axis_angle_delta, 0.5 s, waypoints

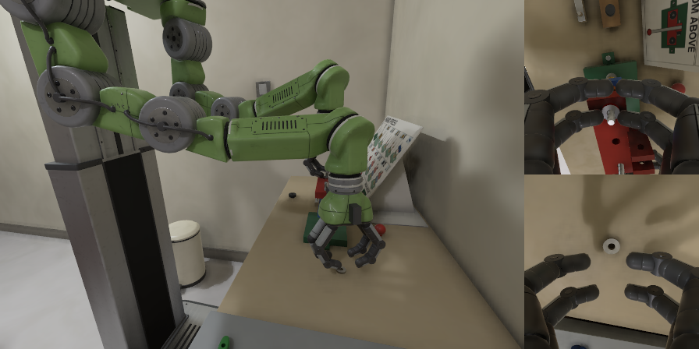R 561 -115 31, 3 -8 -100, 93 36 0, 32, tips 18 -26 131, 18 21 131, -18 21 131, -18 -21 131. L 517 124 135, 1 8 -100, 99 -15 0, 1, tips 19 11 128, 18 -6 128, -18 -16 131, -18 14 131. Base. Camera 543 -552 345, -30 91 -28, 95 29 -6

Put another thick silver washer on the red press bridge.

right position: 0.0 -0.1 -2.0; rotation: 0.56 0.40 0.73 0.4; gripper: 2.1; thumb: 0.0 0.6 -0.1; index: 0.0 -0.4 -0.2; middle: 0.0 -0.2 -0.1; ring: 0.0 0.4 -0.2
left position: -0.1 0.0 -0.1; rotation: 0.62 0.75 -0.24 0.1; gripper: 0.1; thumb: 0.0 0.0 0.0; index: 0.0 0.0 0.0; middle: 0.0 0.8 -0.4; ring: 0.0 -0.7 -0.3
base: 0.0 0.1 0.0
